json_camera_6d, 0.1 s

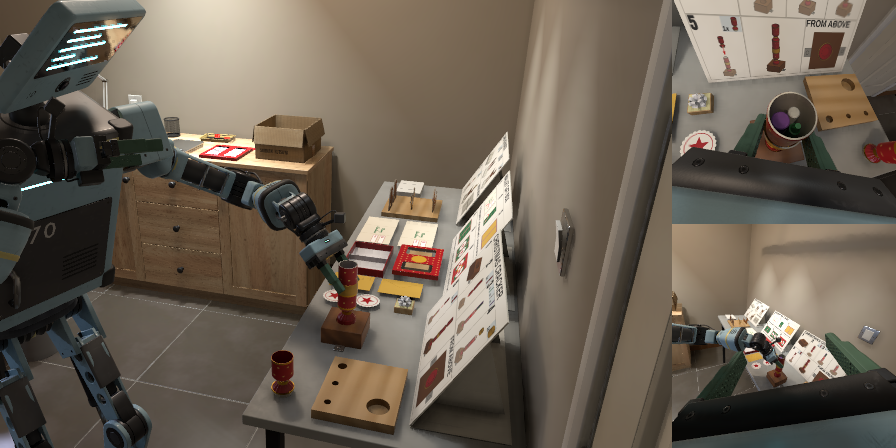R -335 -124 976, 79 -15 59, 58 -11 -81, 110. L 25 139 1321, 56 82 -11, -59 30 -75, 49. Camera 1561, 2 -92 -39
{"right": {"position": [-0.335, -0.124, 0.976], "rotation": [-0.190, -0.982, 0.001, 0.577, -0.112, -0.809], "gripper": 0.110}, "left": {"position": [0.025, 0.139, 1.321], "rotation": [0.583, -0.485, -0.652, -0.587, 0.304, -0.750], "gripper": 0.049}}

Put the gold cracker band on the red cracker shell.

{"right": {"position": [-0.335, -0.124, 0.976], "rotation": [-0.190, -0.982, 0.001, 0.577, -0.112, -0.809], "gripper": 0.110}, "left": {"position": [0.026, 0.140, 1.321], "rotation": [0.589, -0.481, -0.649, -0.587, 0.298, -0.753], "gripper": 0.077}}
